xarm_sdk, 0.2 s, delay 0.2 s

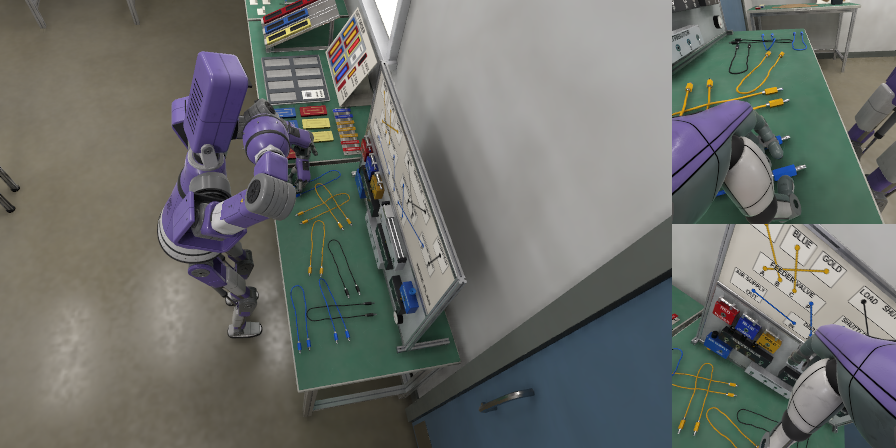R 291 6 504, 0 0 -100, 100 0 0, 72, tips 15 -12 123, 15 106 124, 6 44 74, -10 40 66. L 304 238 9, -48 -15 -87, -29 96 0, 12, tips 17 -28 106, 18 -66 108, 7 -44 74, -10 -40 66. Base. Camera 153 -886 1576, 17 50 -85, 98 -19 8
right.set_servo_cartesian([291.1, 6.1, 503.9, 180.0, -0.1, 89.9])
right.set_gripper_position(636)
right.move_thumb(15.1, -12.3, 123.0)
right.move_index(15.3, 105.5, 123.8)
right.move_middle(6.0, 43.6, 74.3)
right.move_ring(-10.1, 39.8, 66.5)
left.set_servo_cartesian([304.0, 237.9, 9.4, 179.9, -30.0, -162.9])
left.set_gripper_position(106)
left.move_thumb(16.8, -27.9, 106.3)
left.move_index(17.5, -66.3, 107.6)
left.move_middle(6.5, -43.6, 73.8)
left.move_ring(-10.1, -40.5, 65.6)
base.move(0.0, 0.0, 0.0)

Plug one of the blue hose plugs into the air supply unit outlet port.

right.set_gripper_position(634)
right.move_thumb(14.9, -11.9, 123.1)
right.move_index(15.6, 105.6, 124.2)
right.move_middle(6.0, 43.6, 74.1)
right.move_ring(-10.1, 39.8, 66.4)
left.set_servo_cartesian([304.0, 237.8, 2.6, 179.8, -29.5, -162.9])
left.set_gripper_position(108)
left.move_thumb(16.9, -27.1, 105.6)
left.move_index(17.5, -66.6, 107.4)
left.move_middle(6.5, -43.5, 73.5)
left.move_ring(-10.1, -39.9, 64.9)
base.move(-0.2, -0.2, 0.0)
